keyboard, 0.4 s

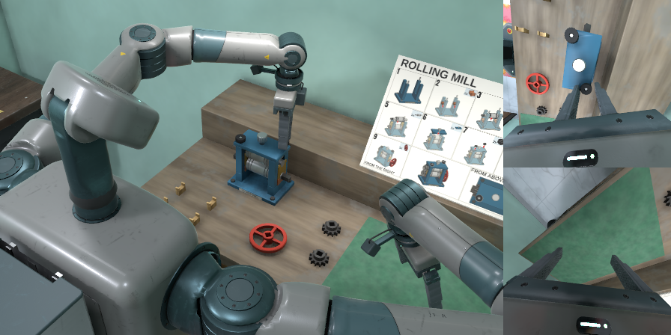R 364 890 708, 33 94 9, -25 0 97, 120. L 98 842 1135, 0 100 -1, 24 1 97, 37. Base. Camera 1008, 1 64 77, 100 -1 0

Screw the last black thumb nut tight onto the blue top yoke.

L> w1 x37
